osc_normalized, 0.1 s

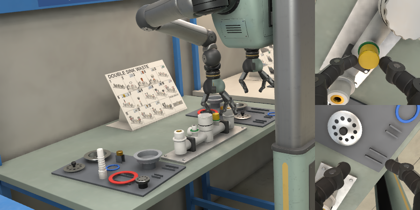R 268 -361 153, 0 0 -100, -82 -57 0, 46, tips 0 -32 145, 23 102 129, 0 31 147, -23 101 131. L 288 -80 116, -2 -1 -100, 87 50 -2, 28, tips 0 25 146, 23 -82 143, 0 -21 147, -23 -82 143. Base. Camera -762 1426 641, 65 -71 -25, -75 -66 -9

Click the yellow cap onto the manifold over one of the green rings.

[0.000, 0.000, 0.000, 0.000, 0.000, 0.000, 0.26, 0.000, 0.000, 0.000, 0.000, 0.000, 0.000, 0.000, 0.000, 0.000, 0.000, 0.000, 0.000, 0.003, 0.008, 0.039, 0.000, 0.000, 0.000, 0.44, 0.000, 0.020, -0.003, 0.000, -0.016, -0.011, 0.000, -0.020, 0.000, 0.000, -0.017, -0.011, 0.000, 0.000, 0.000]
